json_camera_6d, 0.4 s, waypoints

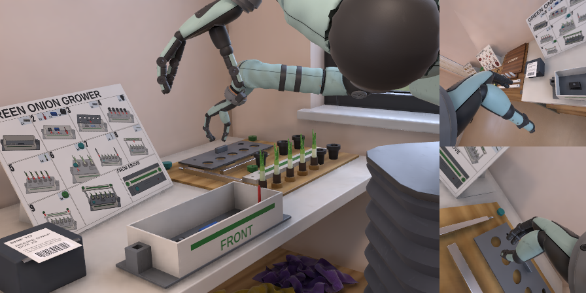R -6 -26 1436, 4 97 23, -92 -5 38, 22, tips 13 22 104, 20 56 105, 5 56 105. L -24 -88 703, 5 97 25, 100 -5 2, 81, tips 13 10 103, 18 -89 104, 3 -90 105. Base. Camera 421, -5 -97 -25
{"right": {"position": [-0.006, -0.026, 1.436], "rotation": [-0.380, 0.225, -0.897, -0.924, -0.048, 0.380], "gripper": 0.022, "thumb": [0.013, 0.022, 0.104], "index": [0.020, 0.056, 0.105], "middle": [0.005, 0.056, 0.105]}, "left": {"position": [-0.024, -0.088, 0.703], "rotation": [-0.035, -0.244, 0.969, 0.998, -0.054, 0.022], "gripper": 0.081, "thumb": [0.013, 0.010, 0.103], "index": [0.018, -0.089, 0.104], "middle": [0.003, -0.090, 0.105]}, "base": [0.000, 0.000, 0.000]}

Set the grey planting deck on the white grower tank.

{"right": {"position": [-0.001, -0.030, 1.555], "rotation": [-0.643, 0.220, -0.733, -0.764, -0.121, 0.634], "gripper": 0.022, "thumb": [0.013, 0.022, 0.105], "index": [0.020, 0.056, 0.105], "middle": [0.005, 0.056, 0.106]}, "left": {"position": [-0.024, -0.088, 0.703], "rotation": [-0.035, -0.244, 0.969, 0.998, -0.054, 0.023], "gripper": 0.081, "thumb": [0.013, 0.010, 0.103], "index": [0.018, -0.089, 0.104], "middle": [0.003, -0.090, 0.105]}, "base": [0.000, 0.000, 0.000]}
